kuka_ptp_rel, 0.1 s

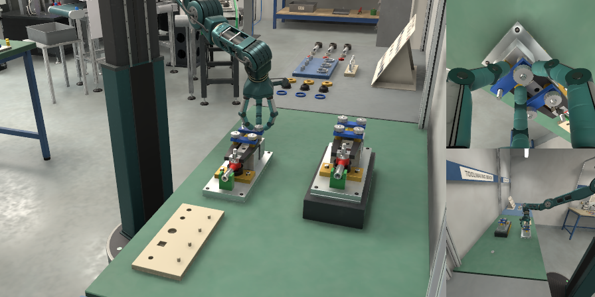R joints 9 53 28 27 -109 43, 579 -31 132, 2 0 -100, 64 -77 2, 34, tips 0 -25 153, 22 13 152, -22 13 152. Torso joints 838. Base. Camera 1481 -1060 699, -65 63 -43, 70 71 -2

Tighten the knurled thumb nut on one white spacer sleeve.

PTP_REL {A1 -1.30, A2 2.46, A3 -5.12, A4 -7.08, A5 0.83, A6 -11.24}
GRIP(34.0)
